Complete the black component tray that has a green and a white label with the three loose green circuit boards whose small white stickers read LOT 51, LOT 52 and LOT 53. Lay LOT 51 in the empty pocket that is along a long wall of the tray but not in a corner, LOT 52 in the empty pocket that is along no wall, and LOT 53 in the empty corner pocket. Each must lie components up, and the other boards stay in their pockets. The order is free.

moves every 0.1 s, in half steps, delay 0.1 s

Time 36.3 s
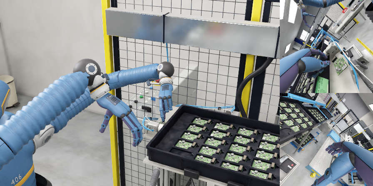C527 R482662493500600500589500454116t515473639i523611642m506611642r489611637e378654421 L530716616513595471517527595000t524429637i523394642m507466581r491469570e441719721

hold
L492502486499506497500t500498499
L489510477499512494500
L489520477499510494500
L491526485500506496500t500498499
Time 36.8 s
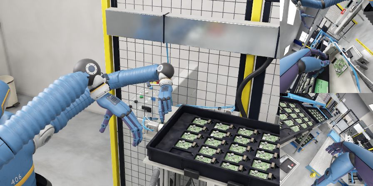C527 R482662493500600500589500454116t515473639i523611642m506611642r489611637e378654421 L529717613514594470522527594000t525427636i523394642m507466581r491469570e442718721

L493528493
L495524497500502500500
L496512500t500499500
Lt500499500
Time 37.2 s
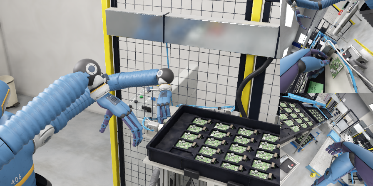C527 R482662493500600500589500454116t515473639i523611642m506611642r489611637e379654421 L528723612514594469524527593000t525425635i523394642m507466581r491469570e441720722

Lt499501501
Lt499503502
hold
Lt500502501i501507501
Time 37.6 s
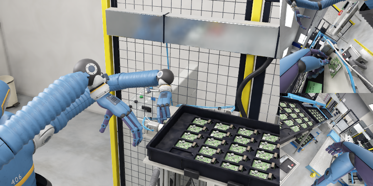C527 R482662493500600500589500454116t515473639i523611642m506611642r489611637e378654421 L528724612514594469524527593000t524426636i523394642m507466581r491469570e441720722

Li503507501
Lt500499500i502507501
Lt500498499i501507501
Lt500499499i500507500
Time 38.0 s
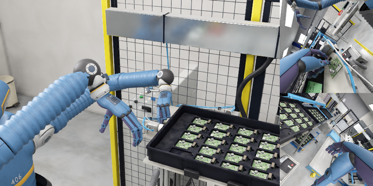C527 R482662493500600500589500454116t515473639i523611642m506611642r489611637e379654421 L528724612514594469524527593000t524428637i525401643m507466581r491469570e441720722

Li500507501
Lt501498499i500507500
Lt501498499i499507500
hold
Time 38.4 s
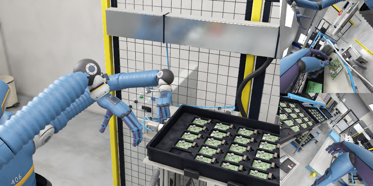C527 R482662493500600500589500454116t515473639i523611642m506611642r489611637e378654421 L528723612514594469524527593000t524428637i526406644m507466581r491469570e441720722

Lt501498499
hold
Lt500498499
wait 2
L498496496
L496492495
L496476495
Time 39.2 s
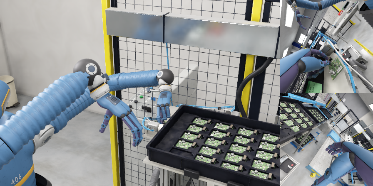C527 R482662493500600500589500454116t515473639i523611642m506611642r489611637e379654421 L528723612514594469524527593000t524429637i525406644m507466581r491469570e441720722

L497456498e510486492
L497432498e512474488
L496418500e513468487
L495414497
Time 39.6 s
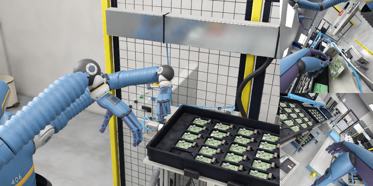C527 R482662493500600500589500454116t515473639i523611642m506611642r489611637e378654421 L528714612514594469524527593000t524429637i525407643m507466581r491469570e444715719

L497428498
L496450500
L496468500
L496484500
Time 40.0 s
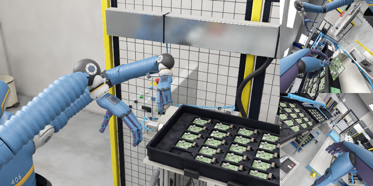C527 R482662493500600500589500454116t515473639i523611642m506611642r489611637e379654421 L528702611514594469524527593000t524429637i525407643m507466581r491469570e445710718

hold
hold
L497494498
hold
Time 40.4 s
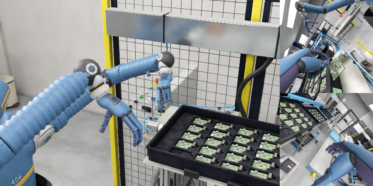C527 R482662493500600500589500454116t515473639i523611642m506611642r489611637e379654421 L528700612514594469524527593000t524429637i525407643m507466581r491469570e445709717

hold
L497496489500494500500
L500496477500486500500
L501496456502476501500
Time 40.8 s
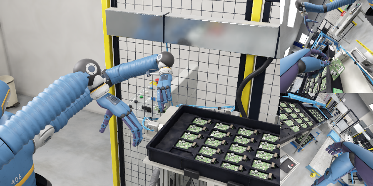C527 R482662493500600500589500454116t515473639i523611642m506611642r489611637e378654421 L528700609515594470520527594000t524429637i525407643m507466581r491469570e445709717

L504496439502468501500
L506494422502458501500
L509494409502448501500
L510492400502444501500
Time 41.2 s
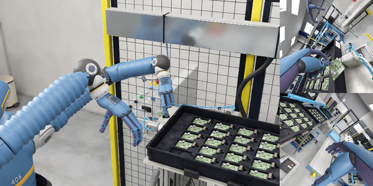C527 R482662493500600500589500454116t515473639i523611642m506611642r489611637e378654421 L531700595521595477492525596000t524429637i525407643m507466581r491469570e447701714

L512494397502444501500e521430459
L512494397503442499500
L513494395503442499500
L513492395501442498500
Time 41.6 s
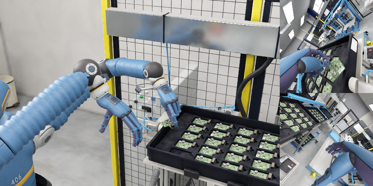C527 R482662493500600500589500454116t515473639i523611642m506611642r489611637e379654421 L534700577526596488458523588000t524429637i525407643m507466581r491469570e450689707

L513494395500442500500
L512498397502442501500
L513506402503446499500e519390371
L510528422503456499500e522426391
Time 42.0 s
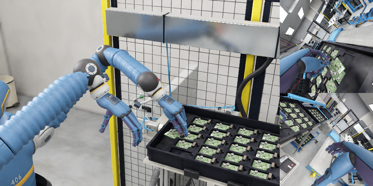C527 R482662492500600500589500454116t515473639i523611642m506611642r489611637e379654421 L537700554527596502423520561000t524429637i525407643m507466581r491469570e453656679

L506548448501470498500
L503548476501484498500
L498536492
L497518498
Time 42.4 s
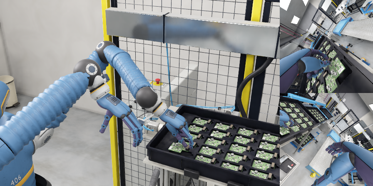C527 R483662493500600500589500454116t515473639i523611642m506611642r489611637e379654421 L539710547526596506415520549000t524429637i525407643m507466581r491469570e455651669

hold
hold
hold
hold
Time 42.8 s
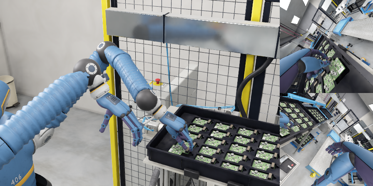C527 R482662493500600500589500454116t515473639i523611642m506611642r489611637e379654421 L539711547527596506415520549000t524429637i525407643m507466581r491469570e456651669

L496508502
L497520505499498502500
L497524505
L496520500
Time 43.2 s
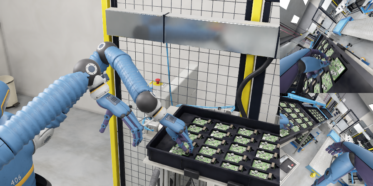C527 R482662493500600500589500454116t515473639i523611642m506611642r489611637e379654421 L539715548526596506415520548000t524429637i525407643m507466581r491469570e456652669

L495510497
hold
hold
hold
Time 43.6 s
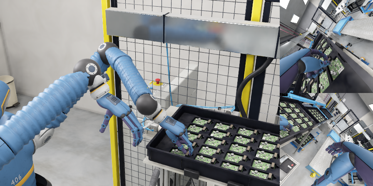C527 R482662493500600500589500454116t515473639i523611642m506611642r489611637e379654421 L539716547526596506415520548000t524429637i525407643m507466581r491469570e457653669

hold
hold
L497496501
hold
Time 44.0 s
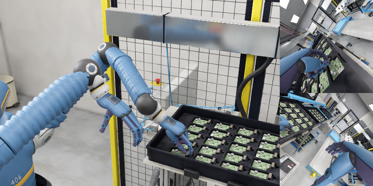C527 R482662493500600500589500454116t515473639i523611642m506611642r489611637e379654421 L539716547526596506415520549000t524429637i525407643m507466581r491469570e457653669

hold
hold
Lt500498499i500493499
Li499493499
Li499493499
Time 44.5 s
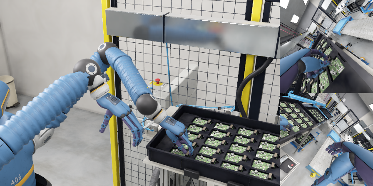C527 R482662493500600500589500454116t515473639i523611642m506611642r489611637e379654421 L539716548526596506415520549000t524428637i525403643m507466581r491469570e457653669

Lt500498499
Li500498500
hold
Lt500498500
Li500499501
Lt500501501
